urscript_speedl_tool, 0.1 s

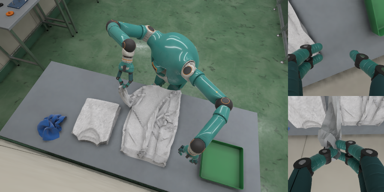R -114 824 513, -17 81 -56, 97 2 -26, 0, tips 0 -5 143, 12 6 146, -12 5 145. L 272 1057 140, -1 100 -8, 69 -6 -72, 49, tips 0 34 146, 12 -32 146, -12 -33 147. Base. Camera 1218, 1 88 47, 100 -1 0

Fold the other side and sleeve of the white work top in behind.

speedl(in_tool([-0.003, -0.077, 0.042, 0.08, 0.00, 0.11]), a=5) # right
rq_move(255) # right
set_thumb([0.000, 0.000, 0.000]) # right
set_index([0.000, 0.000, 0.000]) # right
set_middle([0.000, 0.000, 0.000]) # right
speedl(in_tool([0.000, 0.000, 0.000, 0.00, 0.00, 0.00]), a=5) # left
rq_move(155) # left
set_thumb([0.000, 0.000, 0.000]) # left
set_index([0.000, 0.000, 0.000]) # left
set_middle([0.000, 0.000, 0.000]) # left
set_base([0.000, 0.000, 0.00])
